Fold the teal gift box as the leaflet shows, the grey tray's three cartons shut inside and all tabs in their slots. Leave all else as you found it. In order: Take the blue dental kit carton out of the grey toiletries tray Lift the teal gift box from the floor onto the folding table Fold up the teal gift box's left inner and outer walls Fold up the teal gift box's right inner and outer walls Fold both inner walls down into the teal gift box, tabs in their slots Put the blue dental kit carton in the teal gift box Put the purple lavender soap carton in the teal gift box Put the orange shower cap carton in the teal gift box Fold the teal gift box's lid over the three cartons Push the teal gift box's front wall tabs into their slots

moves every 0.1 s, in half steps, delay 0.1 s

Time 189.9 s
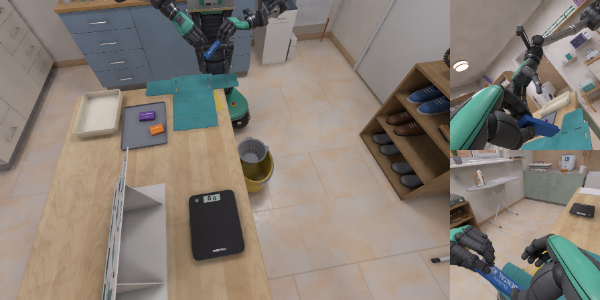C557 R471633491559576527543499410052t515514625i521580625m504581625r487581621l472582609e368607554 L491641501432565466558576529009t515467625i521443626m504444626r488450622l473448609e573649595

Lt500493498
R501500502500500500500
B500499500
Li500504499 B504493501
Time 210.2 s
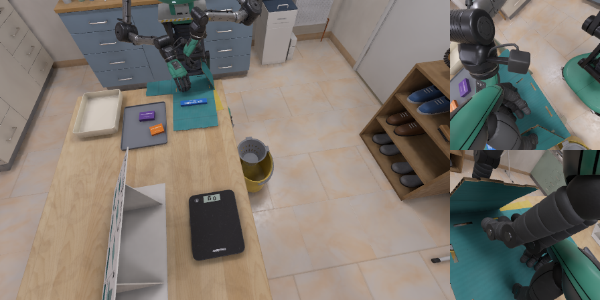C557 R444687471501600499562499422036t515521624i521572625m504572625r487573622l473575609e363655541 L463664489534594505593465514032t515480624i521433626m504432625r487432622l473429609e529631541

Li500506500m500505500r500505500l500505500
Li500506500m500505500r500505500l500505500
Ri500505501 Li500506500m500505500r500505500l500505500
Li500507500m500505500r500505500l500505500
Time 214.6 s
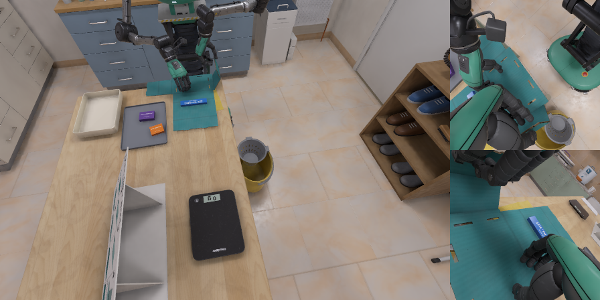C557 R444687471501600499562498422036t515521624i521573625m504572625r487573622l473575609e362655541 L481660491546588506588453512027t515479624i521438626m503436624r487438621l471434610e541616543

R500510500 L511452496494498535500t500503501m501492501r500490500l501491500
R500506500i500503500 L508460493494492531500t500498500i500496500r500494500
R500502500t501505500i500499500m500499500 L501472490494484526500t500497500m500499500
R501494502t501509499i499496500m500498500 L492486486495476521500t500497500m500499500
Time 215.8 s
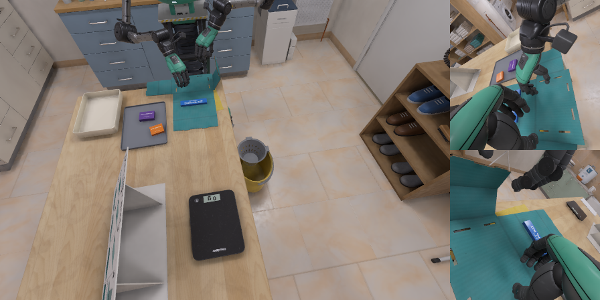C557 R442679472501600499563499422036t515522624i521573625m504573625r487573622l473575609e361653540 L473653481503600502577497564037t515479624i521427626m504427625r487427621l472425610e549619554

R442490511491482489500 L479524487496472505500
R420496517490476485500 L482532487497474504500
R408498519489472483500 L483538489498474501500
R403500519488470482500 L483542489500474500500
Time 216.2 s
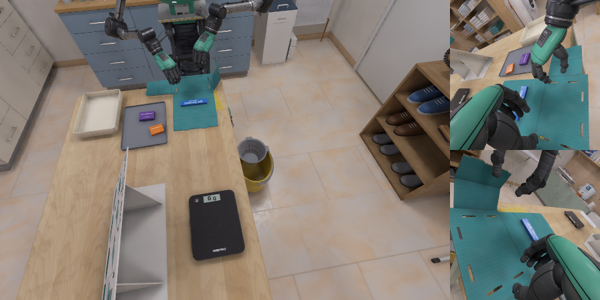C557 R427677475511599493574487434036t515522624i521573625m504573625r487573622l473575609e342649549 L469660478500600500562500578037t515479624i521427626m504427625r487427621l472425610e546623554

R403500519488470482500 L483544489500474500500
R403496519488470482500e407426551 L483542489499474498500
R404494516488470482500e426428548 L484538488499476498500
R410496515488472479500e452450549 L485536490500480500500
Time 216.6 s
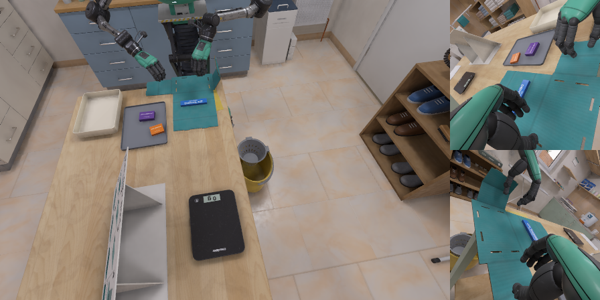C557 R405676479528595487585469457036t515522624i521573625m504573625r487573622l473575609e323634560 L465670475500600501544499590037t515479624i521427626m504427625r487427621l472425610e541628552

R423500517489476476500 L489534492500482500500
R445510521489480472500 L494534497500488500500
R467518523490484469500 L496530500497494499500
R480522527489488467500 L498528501
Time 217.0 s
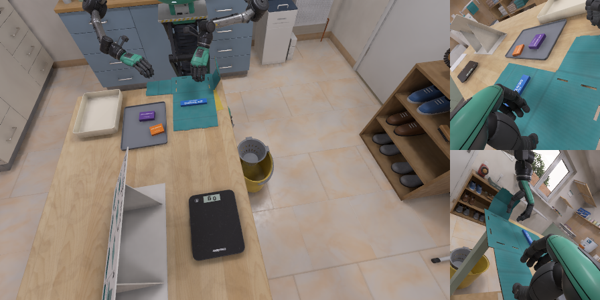C557 R396677483547587484582451470036t515522624i521573625m504573625r487573622l473575609e322636571 L463676475500600500538499593037t515479624i521427626m504427625r487427621l472425610e538632552

R484522529490490465500 L498526501500500500500
R487526530491490466500 L500526500
R489528526492490468500 L500526500
R494534517493492474500 L500528500
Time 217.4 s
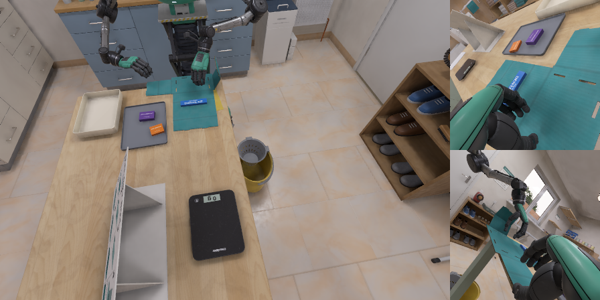C557 R394682489567572482569430481036t515522624i521573625m504573625r487573622l473575609e332646579 L463682475500600501538499593037t515479624i521427626m504427625r487427621l472425610e538634553

R499536503494494481500 L500528500e498504501
R508534486499496489500 L500526500
R514526472 L502522499
R518506463501498502500e508504457 L500514500
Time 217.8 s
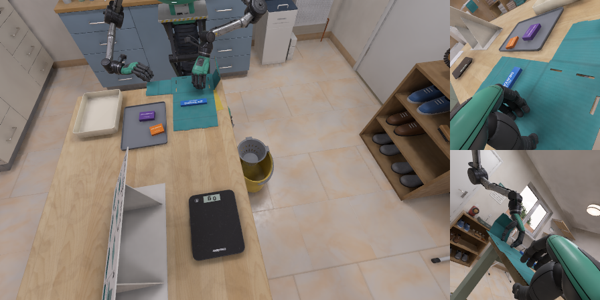C557 R395688486574564482562423484036t515522624i521573625m504573625r487573622l473575609e338651574 L463687474500600500538500593037t515479624i521428625m504428625r487427621l472425610e537635553

R521484459501496506500 L500510500
R518460467502492512500 L501512502
R517444477502490517500
R520434487504488523500
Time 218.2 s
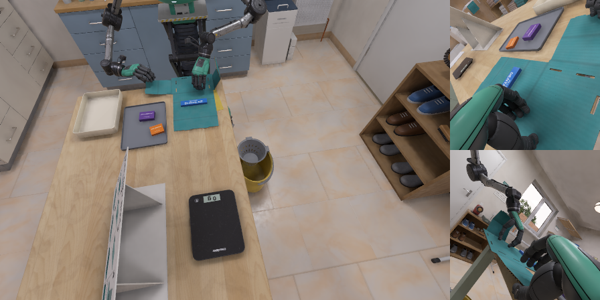C557 R399681480570570487569429487037t515521624i521573625m504573625r487573622l473575609e335648566 L463687474500600499538501593036t515479624i521428625m504428625r487427621l472425610e537635554

R526434493504486528500 Lm500498500
R534440495504484532500 Lt499499500i500498500
R537448498502484533500
R539458501502484533500 Lm500499501
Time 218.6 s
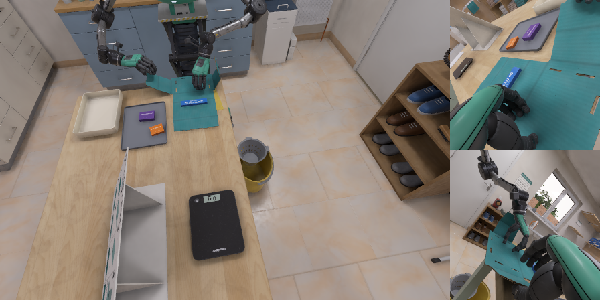C557 R405669479553585496584447494037t515520624i521573625m504573625r487573622l473575609e329640557 L463687474500600500537500593037t515479624i521428625m504427625r487427621l472425610e537635554

R542466502502486533500
R544472501500488534500 Li501498501
R547476502499488535500t500502500
R550480504499488535500
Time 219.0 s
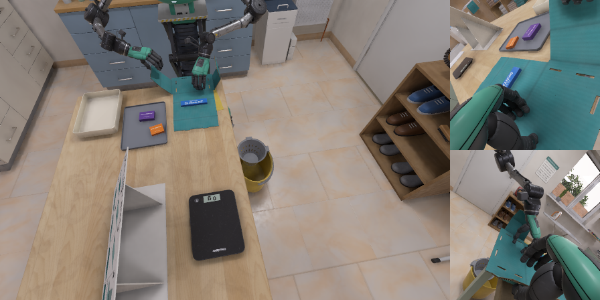C557 R415663480527596501596473504037t515520624i521573625m504573625r487573622l473575609e330635544 L463687474500600499537501593036t515479624i521428625m504427625r487427621l472425610e537635554

R554484507499488535500
R555488509497490536500
R555494509497490536500t500502500 Lt499499500
R557498508496492534500 Li500497501
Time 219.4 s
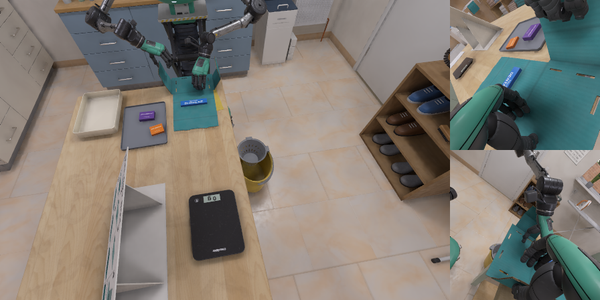C557 R424662482503600501599497511037t515521624i521573625m504573625r487573622l473575609e339634531 L463687474500600499537501593036t515479624i521428625m504427625r487427621l472425610e537635554

R558502509496494534500t500502500
R558506509495496537500
R554510507496498534500 L501512502
R534508504495500521500
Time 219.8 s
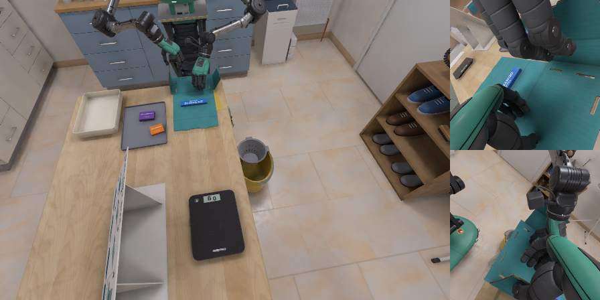C557 R435663484477597498596523514036t515521625i521573625m504573625r487573622l473575609e354633519 L463687474500600499537501593036t515479624i521428626m504427625r487427621l472425610e537635554

hold
hold
Li501496501
hold
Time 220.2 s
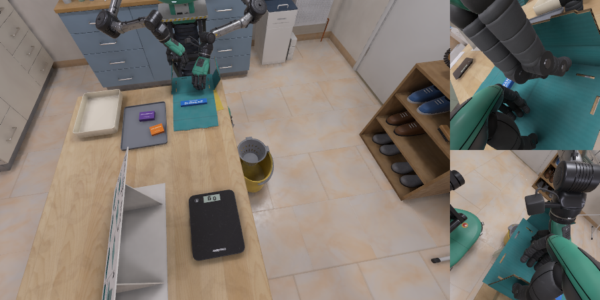C557 R436663484474596497596526513036t515522625i521573625m504573625r487573622l473575609e356632518 L463687474500600499537501593036t515479624i521428626m504427625r487427621l472425610e537635554

hold
R503502496 Li501495500
hold
hold
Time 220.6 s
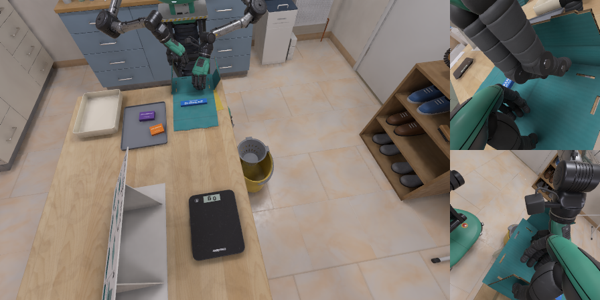C557 R436663484474597497596526513036t515522625i521573625m504573625r487573622l473575609e356633518 L463687474500600499538501593036t515478624i522427625m504427625r487427621l472425610e537635554

hold
Rt500500499
Lt501500500i499498501
R504502498499500503500
R519506501500500512500 Lm500500501
R527508503498500517500t500501500 Li500498500
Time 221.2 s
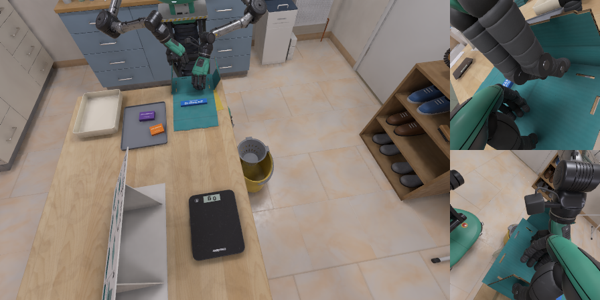C557 R437664484471596496595529513037t515521624i521573625m504573625r487573622l473575609e358632517 L463687474500600499538501593036t515479624i521427626m504427625r487427621l472425610e537635554

R522504502t500501501 Li500498500
hold
hold
hold
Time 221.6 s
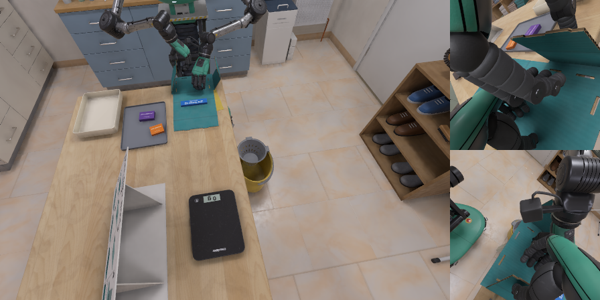C557 R440664485466594496593534513037t515521625i521573625m504573625r487573622l473575609e362632516 L463687474500600499538501593037t515479624i521427625m504428625r487427621l472425610e537635554

Li500499500
Lm500499500
Rt500502499i500497500m500496500r500495500l500496500
hold
Rt500501500i500497501m500496501r500494500l500496500
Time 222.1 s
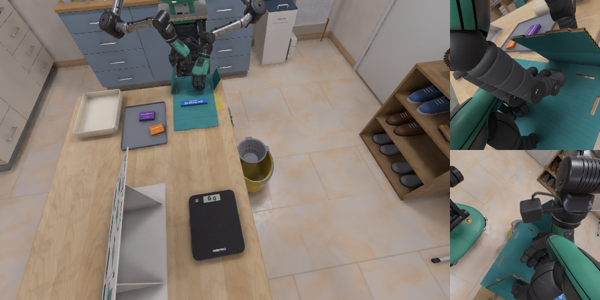C557 R440664485466594495593534513034t515521624i521571625m504571625r487570622l473573609e362632516 L463687474500600499538501593037t515479624i521426625m504427625r487427621l472425610e537635554

Ri500497500m500496500r500494500l500495500
R499500498501500502500t499500500i500496500m500495500r500494500l500495500 Lt499500500i500500501
Ri500495500m500495500r500494500l500495500
R502500499i500496500m500495500r500494500l500495500
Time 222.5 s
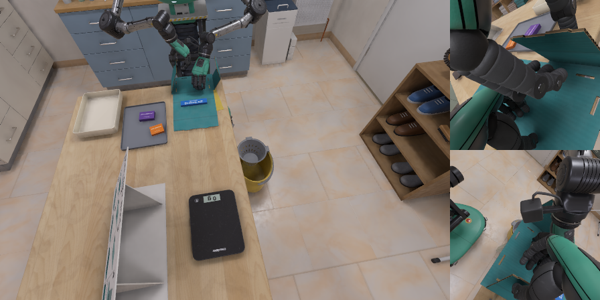C557 R440664485466594496593535513030t515521625i521567625m504565625r487563622l473567609e362632516 L463687474500600499538501593037t515479624i521427626m504427625r487427621l472425610e537635554

Ri500495500m500495500r500494500l500494500 Lt500501500
Ri500495500m500495500r500494500l500494500
Rt500501500i500495500m500495500r500494500l500494500
Ri500495500m500495500r500495500l500494500 Li500500499
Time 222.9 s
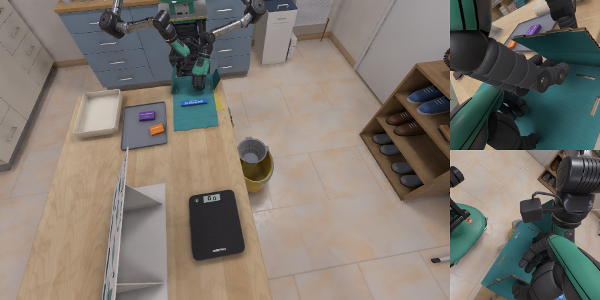C557 R440664485466594496593535513023t515521624i521560625m504558625r487554622l472559610e362632515 L463687474499600499538501593037t515479624i521427626m504427625r487427621l472425610e537635554

Ri500495500m500495500l500494500
Ri500495500m500495500
Ri500494500m500496500 Lm500501500
Rt500505500i500496500m500499500r500498500l500498500 Li500499501m500500501
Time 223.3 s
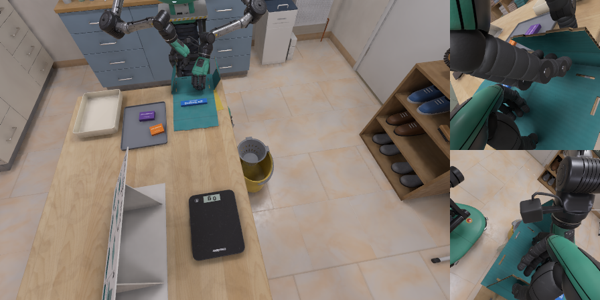C557 R440664485466594496593535513018t515521624i521555626m504553626r487551622l472553610e362632515 L463687474500600499538501593037t515479624i521427625m504427625r487427621l472425610e537635554

Rt501515498i500496498m500498499r500497500l500497500 Lt500496499i500501500m500501500
Rt502525493i500491495m500496497 Lt501491499i500503500m500502500
Rt503532488i499487493m500493496 Lt501490499i500504500
Rr501497498 Lt500494499i500503500
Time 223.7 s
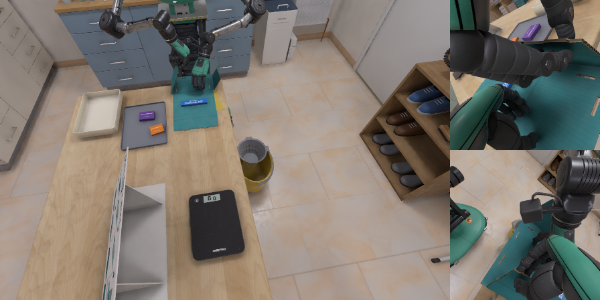C557 R440664485466594496593535513000t516535622i521548623m504549624r487549622l472551610e362632515 L463687474500600499538501593031t515474624i521428625m504428625r487427621l472425610e537635554

Rt502524490i499486494m501492497r502493497l501498500 Lt499500500
Rm501491497l501497499 Lt499508501i500499500m500499500r500501500
Rt503524490i500485494r501494497 Lt500509501r501500500
Rt503526489m501492496 Lt500507501m500498501
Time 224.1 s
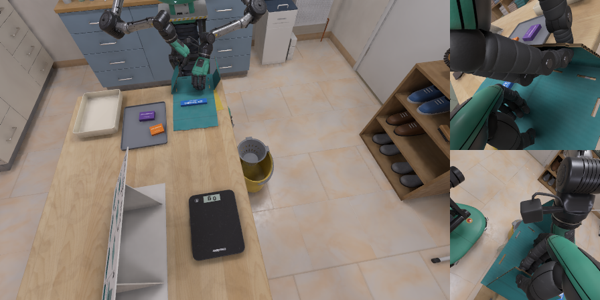C557 R440664485466594496593535513000t516535622i520547624m503547624r488548622l472548609e362632515 L463687474499600499538501593032t515475624i521428625m504428625r487428621l472425610e537635554

R499500498499500503500 Lt500506501i500499501r500499500
R496500497499500507500
R491500496498500513500 Lt500504501
R486500496495500521500 Lt500503501
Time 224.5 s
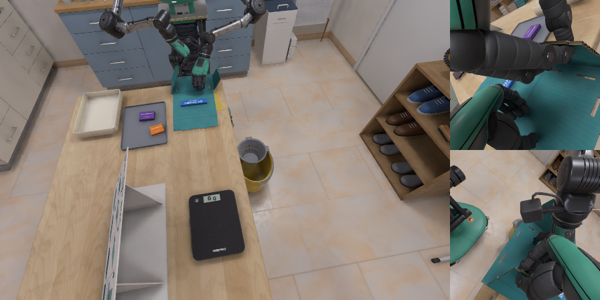C557 R439664485462593495592538513000t516535623i520547624m505547624r487548622l473548609e363631514 L463687474500600499538501593036t515479624i521428625m504428625r488427621l472425610e537635554

R481502494496500530500
R481506494496502534500i499486493m500492496r501497498e522474479 Lt500503500
R481510494494500535500e519466476
R477516495494500535500e517464477
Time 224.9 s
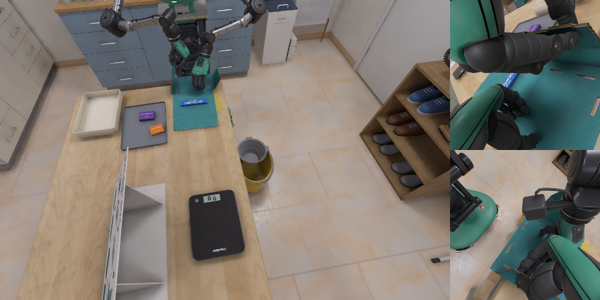C557 R435663484444582493582557512000t516534623i520546624m504546624r488547621l473548609e368625510 L463687474500600499538501593037t515479625i521427626m504427625r488427621l472425610e537635554

R474520494494500535500t503528488m502494497r500499500e518466479
R473524492495502532500e515468482 Lt500501500
R471528493497500527500e511474487
R471528493498500522500e502478492
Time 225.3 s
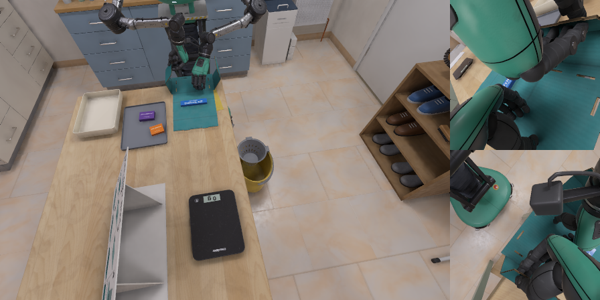C557 R429667483425566490565575509000t516534623i520546624m505547624r488547621l473548609e371619506 L463687474499600499538501593038t515481624i521428626m504428625r488427621l472425610e537635554

R476526493499500514500e497484495 Lt500499500i500499500
R481518494498500508500e494490497
R491510496e495496498
Lt500498500
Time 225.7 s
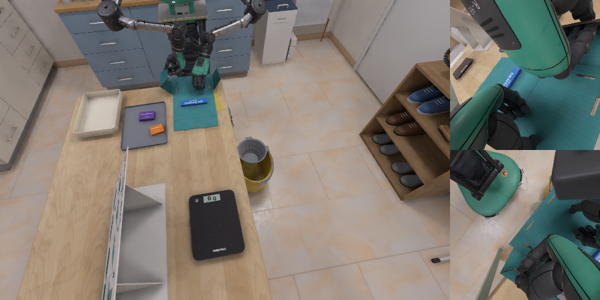C557 R424671482420558489558581508000t516534623i520546624m505547625r488547621l473548609e370616505 L463687474500600499538501593038t515481624i521427625m504427625r488427621l472425610e537635554

Rm499493496
hold
R499498498501500497500t501517494i499492496m500495497 Lt500498500
R498492496502500487500t500503499i500499499m502499499r500499500
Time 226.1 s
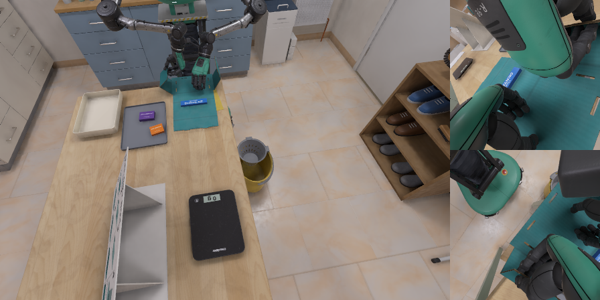C557 R424671482420559489558581508000t516534623i520546624m503547624r488547621l473548609e370616506 L463687474500600499538501593038t515480625i521427625m504427625r488427621l472425610e537635554

R495484496504500477500t500499500i500501500m502501500r500501500l500501500 Lt500497500i501500500
R494480497505500472500t500499500i501502500m501502500r500502500l500502500
R494476497505500468500t500499499i500502500m501503500r500503500l500503500 L501510502i500501500
R494474497504500466500t500499499i500503500m501503500r500504500l500503500 L504506503
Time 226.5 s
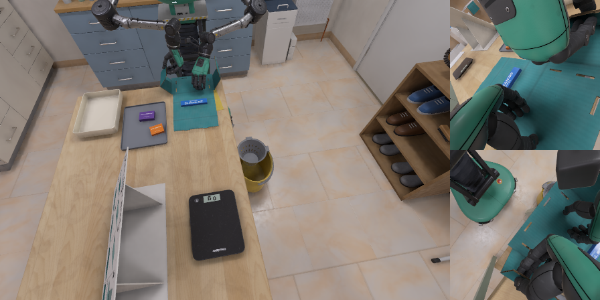C557 R424668482431572491571570510002t516531624i520548624m505548624r488548621l473549609e360616508 L463687474500600499538501593038t515480625i522427625m504427625r488427621l472425610e537635554

R494470497506500465500t500494500i500512501m501511501r500507500l499508500 L504496503t500497499
R495466498507500467500t500488501i500514501m500516501r500517501l499517501 L502478504
R495462498506500469500t499487501i501516501m499519501r500521501l500521501 L501460502t499500500
R493462499505500472500t499492501i501514501r500515500l500515500 L506446503500506500500t500502501m500501500
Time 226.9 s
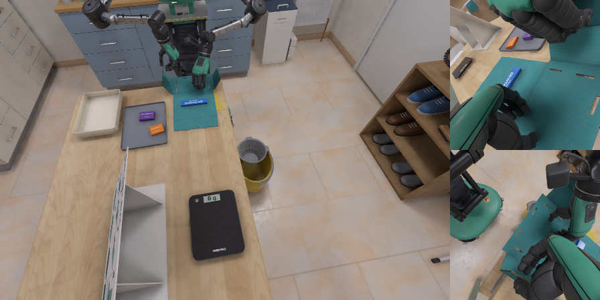C557 R423662481451587493586549513023t516523624i520560625m506562625r487561622l472562609e349616512 L463684475500600500538500593035t515477624i521428625m504426626r488427621l472425610e538634553

R493468499503500476500t500498501m499508500r500508499l501509499 L511440508500514500500
R495474498503500480500t500502500 L516438512500524500500t500501500
R495478498503500485500t500504500i500502500r500501500l500502500 L519436514500530500500
R496480500503500489500 L522436515502534499500
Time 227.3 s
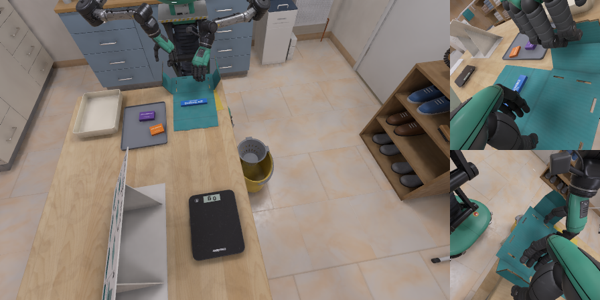C557 R423655481467594495593534514038t515519624i521572625m505573625r487573621l473575609e343615515 L466671477500600500549500587036t515479625i521428625m504427626r487427621l472425610e543628554

R493482499503500489500 L525438516502538499500
R492484498503500489500 L528446517502538499500
R490486494501500490500 L530454518502538499500
R488492491501502490500 L534468516504536498500
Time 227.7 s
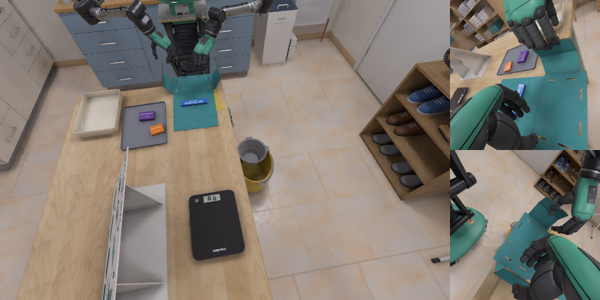C557 R422652481475597497596526514036t515521624i521572625m505573625r487573622l472575609e340615517 L471659480501600500570499571036t515479624i521428625m504427626r487427621l472425610e549620556

R487496489501500490500 L538478511503536496500
R483500486502500492500 L540486510504536495500e512478505
R483500486501500493500 L538486511504538495500
R483498486501500493500 L540486510504538495500
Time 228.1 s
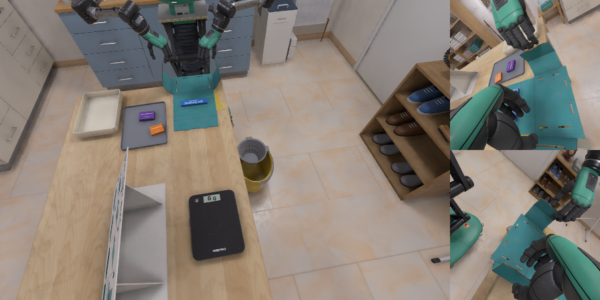C557 R419651478481598498597519514036t515521624i521572625m505573625r487573622l472575609e337615520 L479655483504600501587496550036t515479624i521428625m504427626r487427621l472425610e551616557

R483500486502500492500 L539488513504536495500
R483502486501500490500 L541490512503534496500
R482506487502500487500 L540496510502532499500
R474514487502500483500 L542508509499524507500
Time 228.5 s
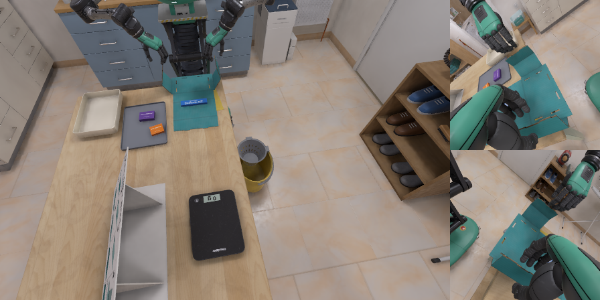C557 R415651475488599498598512515036t515521624i521572625m505573625r487573622l472575609e334615522 L488652486507600501597493525036t515479624i521428625m504427626r487427621l472425610e552614558

R470524491504500477500 L539520508498516517500
R471534493504500470500 L532532508497508527500
R479540495506500465500e475512534 L521538505497504531500
R495540498506500465500 L505540502495500532500
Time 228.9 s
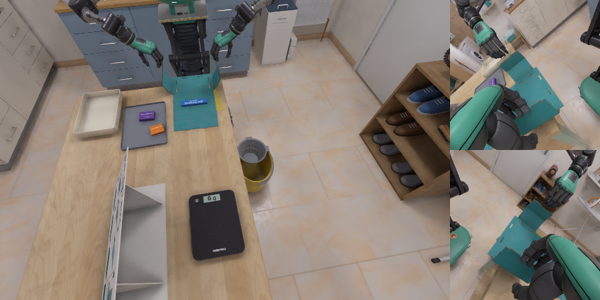C557 R410657474507600502599493515036t515521624i521572625m505573625r487573622l472575609e329617529 L495657487493600499599508514036t515479624i521428625m504427626r487427621l472425610e555617565

R513536502505500468500 L489536497495498532500
R532530505505500472500 L469530494496498530500
R548524508504500477500 L454524491496500523500
R556520510502500483500m499500500 L445522491497500515500m500500499
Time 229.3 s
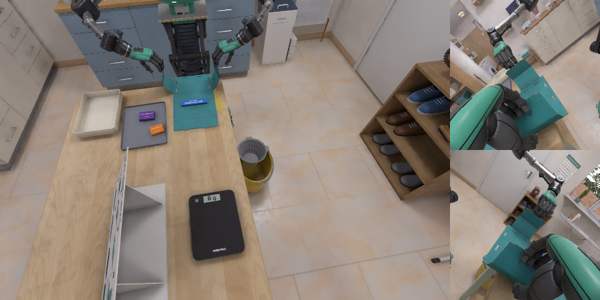C557 R415664474529595505594470514036t515521624i521572625m505573625r487573622l472575609e330623532 L490664486470595496594530514036t515479624i521428625m504427626r487427621l472425610e553623567

R557520512500500488500 L442522493499500510500e482522485
R553522509 L443524492498500505500e483518482
R548528508501500502500 L450528493500500500500
R541532505499502507500 L460532494501500493500
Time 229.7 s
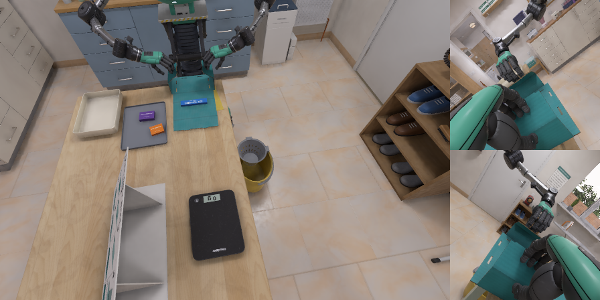C557 R427669476536593506592464514036t515521624i521573625m504573625r487573622l472575609e335629530 L478669485464593495592536513036t515479624i521428625m504428625r487427621l472425610e549627563

R532534505497500515500 L469532497503500485500
R521532505496500525500m501499500 L478530498503500476500m500500501
R511526503494500531500 L488526500503500469500
R505518502494500535500 L496520500506500465500
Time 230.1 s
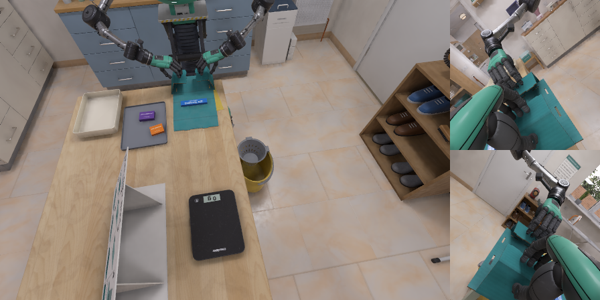C557 R433676477520598504597480515037t515521624i521573625m504574625r487573622l472575609e340629526 L472676484480598497597520514037t515479624i521428625m504426626r487427621l472425610e546628558

R503514501495500537500 L498512501505500463500m500502500
R500510500495500537500m500497500e522476470 L500508500505500463500m500503499
R497508499493500538500 L503508501505500463500m500503499
R497504499492500536500 L502508499507500462500m500503499
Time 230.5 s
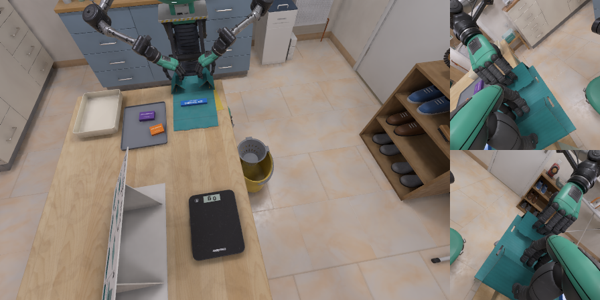C557 R432678477496600500599504515037t515521624i521573625m504573626r487573622l472575609e345624519 L473679484504600501599496514037t515479624i521427625m504426626r487427621l472425610e543624551

R499506498494500535500 L502508499507500462500
R500508496495500537500 L501506497505500463500m500502500
R500506496494500535500m500498499 L501506497504500466500
R501504497496500530500 L499504498504500470500
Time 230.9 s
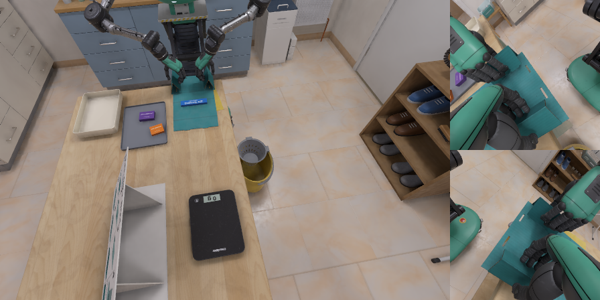C557 R431680476467594496593533514035t515521624i521573625m504571625r487573622l472575609e353622514 L474680484533594505593467514036t515479624i521428625m504429625r487427621l472425610e538622543

R502502499495500521500m499500500 L499502498502500478500
R500500500497500511500 L500500500501500490500
hold
R500500500m500501500 Lm500499501
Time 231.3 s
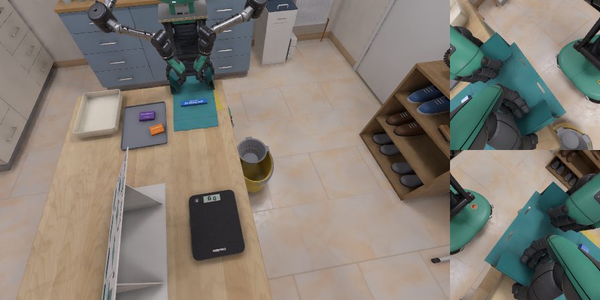C557 R431680476458590494589543513036t515521624i521573625m504572625r487573622l472575609e356621512 L475680484542590506590457513036t515479624i521428625m504429625r487427621l472425610e535621540

hold
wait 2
R499500503
Lm500499500
hold
